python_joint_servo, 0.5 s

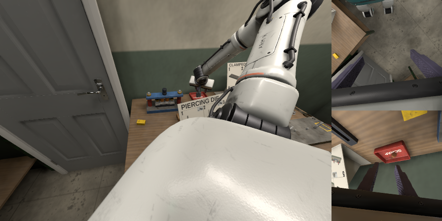R joints 10 126 -64 106 54 -41 121, 204 -790 123, 1 -71 -71, 100 2 0, 45. L joints 144 15 -96 68 138 -115 62, 366 72 491, 0 0 -100, 0 100 0, 128. Torso joints 387. Base. Head -62 40. Camera 109 -75 515, 35 -67 -65, -88 -47 0
right.servo_j([0.180, 2.201, -1.115, 1.847, 0.949, -0.715, 2.104])
right.gripper.move(0.045)
left.servo_j([2.517, 0.255, -1.673, 1.189, 2.413, -2.012, 1.084])
left.gripper.move(0.128)
torso.move(0.387)
base.move(0.000, 0.000, 0.000)
head.move(-1.085, 0.707)

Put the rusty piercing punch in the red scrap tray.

right.servo_j([0.183, 2.209, -1.116, 1.861, 0.953, -0.720, 2.106])
left.servo_j([2.518, 0.256, -1.673, 1.190, 2.413, -2.011, 1.084])
head.move(-1.083, 0.706)
